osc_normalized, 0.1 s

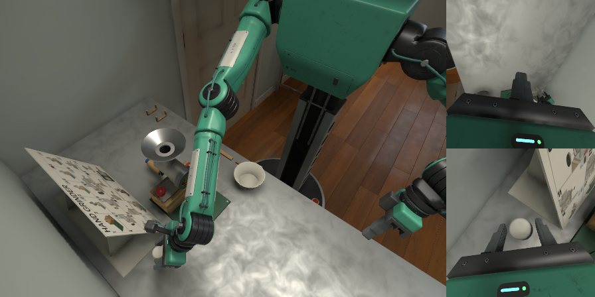R 823 -61 91, 41 -41 -82, -71 -71 0, 56. L 480 355 264, 40 -22 -89, 91 3 40, 0. Base. Camera 889 219 864, -50 -39 -77, -63 77 2

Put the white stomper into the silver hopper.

[0.000, 0.000, 0.000, 0.000, 0.000, 0.000, -0.02, 0.000, 0.000, 0.000, 0.000, 0.000, 0.000, 1.00, 0.000, 0.000, 0.000]
